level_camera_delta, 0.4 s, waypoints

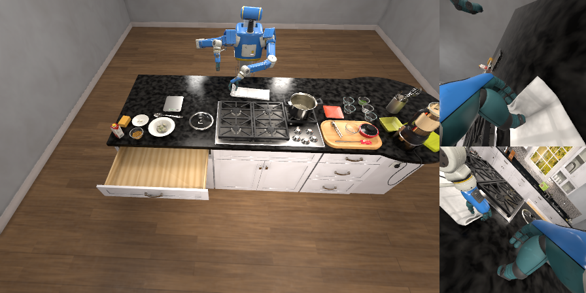R -22 1252 1956, 0 100 0, -4 0 -100, 55, tips 15 12 125, 21 81 125, 4 82 126. L 130 1402 1805, -4 94 -34, 98 10 17, 37, tips 15 -21 124, 21 -73 126, 4 -73 125. Base. Camera 2349, -1 79 61, 100 1 0

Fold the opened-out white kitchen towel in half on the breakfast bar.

R499500500500500500501t501500500i500500500m500500500 L468475509507468501503t500502500i500499500m500499500 B500500500
